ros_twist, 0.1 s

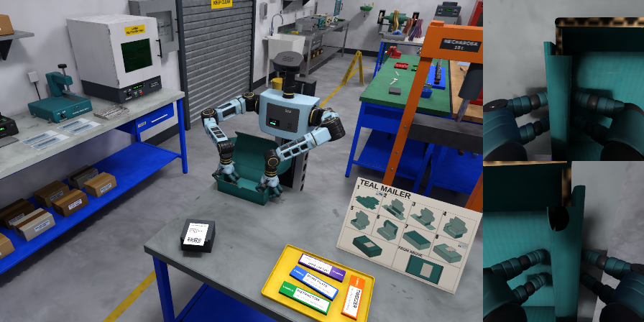R 511 -122 1, 0 1 -100, 3 -100 -1, 44, tips 19 -30 114, 19 30 114, -19 30 114, -19 -30 114. L 502 122 9, 0 0 -100, 4 -100 0, 14, tips 19 15 109, 19 -15 109, -19 -15 109, -19 16 109. Base. Camera 1651 610 950, -75 -42 -51, -50 86 2

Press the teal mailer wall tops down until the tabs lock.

right_twist: {linear: {x: 0.000, y: 0.000, z: 0.000}, angular: {x: 0.00, y: 0.00, z: 0.00}}
right_gripper: {position: 0.045}
right_thumb: {thumb_x: 0.000, thumb_y: 0.000, thumb_z: 0.000}
right_index: {index_x: 0.000, index_y: 0.000, index_z: 0.000}
right_middle: {middle_x: 0.000, middle_y: 0.000, middle_z: 0.000}
right_ring: {ring_x: 0.000, ring_y: 0.000, ring_z: 0.000}
left_twist: {linear: {x: 0.000, y: 0.000, z: 0.000}, angular: {x: 0.00, y: 0.00, z: 0.00}}
left_gripper: {position: 0.014}
left_thumb: {thumb_x: 0.000, thumb_y: 0.004, thumb_z: 0.013}
left_index: {index_x: 0.000, index_y: 0.000, index_z: 0.000}
left_middle: {middle_x: 0.000, middle_y: 0.000, middle_z: 0.000}
left_ring: {ring_x: 0.000, ring_y: 0.000, ring_z: 0.000}
cmd_vel: {linear: {x: 0.000, y: 0.000}, angular: {z: 0.00}}
